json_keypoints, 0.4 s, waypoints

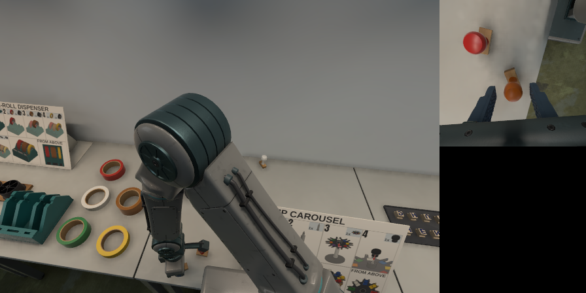R 197 313 62, 0 0 -100, -97 -25 0, 50. Base. Camera 4 160 814, 70 8 -71, 12 -99 0
{"arm": {"points": [196.9, 313.1, 182.2, 230.4, 321.6, 62.1, 162.9, 304.5, 62.3]}, "base": [0.0, 0.0, 0.000]}

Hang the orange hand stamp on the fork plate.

{"arm": {"points": [196.9, 313.2, 182.1, 213.9, 317.5, 62.1, 179.4, 308.8, 62.2]}}
